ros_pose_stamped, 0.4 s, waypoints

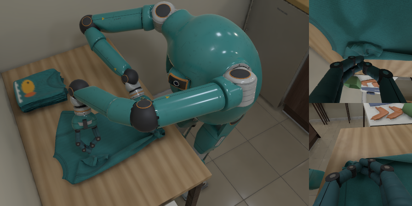R 296 64 845, 0 80 -61, 100 0 0, 0, tips 0 -5 142, 12 5 144, -12 6 144. L 557 45 879, 18 47 -86, -97 22 -9, 0, tips 0 0 142, 12 0 143, -12 -2 144. Base. Camera 611 640 1793, -32 -56 -76, -87 49 0
right_pose: {position: {x: 0.2964, y: 0.0643, z: 0.8445}, orientation: {x: -0.633, y: -0.634, z: -0.312, w: 0.316}}
right_gripper: {position: 0.0000}
right_thumb: {thumb_x: 0.0000, thumb_y: -0.0051, thumb_z: 0.1420}
right_index: {index_x: 0.0115, index_y: 0.0053, index_z: 0.1442}
right_middle: {middle_x: -0.0115, middle_y: 0.0062, middle_z: 0.1442}
left_pose: {position: {x: 0.5571, y: 0.0447, z: 0.8795}, orientation: {x: -0.612, y: 0.746, z: 0.129, w: 0.228}}
left_gripper: {position: 0.0000}
left_thumb: {thumb_x: 0.0000, thumb_y: 0.0002, thumb_z: 0.1415}
left_index: {index_x: 0.0115, index_y: 0.0000, index_z: 0.1435}
left_middle: {middle_x: -0.0115, middle_y: -0.0017, middle_z: 0.1439}
base: {forward: 0.0000, left: 0.0000, turn_left: 0.000}

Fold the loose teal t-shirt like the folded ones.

right_pose: {position: {x: 0.2964, y: 0.0643, z: 0.8444}, orientation: {x: -0.633, y: -0.634, z: -0.312, w: 0.315}}
right_gripper: {position: 0.0005}
right_thumb: {thumb_x: 0.0000, thumb_y: 0.0133, thumb_z: 0.1310}
right_index: {index_x: 0.0115, index_y: -0.0083, index_z: 0.1370}
right_middle: {middle_x: -0.0115, middle_y: -0.0088, middle_z: 0.1367}
left_pose: {position: {x: 0.5531, y: 0.0559, z: 0.8746}, orientation: {x: -0.642, y: 0.753, z: 0.063, w: 0.128}}
left_gripper: {position: 0.0166}
left_thumb: {thumb_x: 0.0000, thumb_y: 0.0199, thumb_z: 0.1454}
left_index: {index_x: 0.0115, index_y: -0.0185, index_z: 0.1468}
left_middle: {middle_x: -0.0115, middle_y: -0.0187, middle_z: 0.1465}
base: {forward: -0.0001, left: -0.0001, turn_left: 0.000}
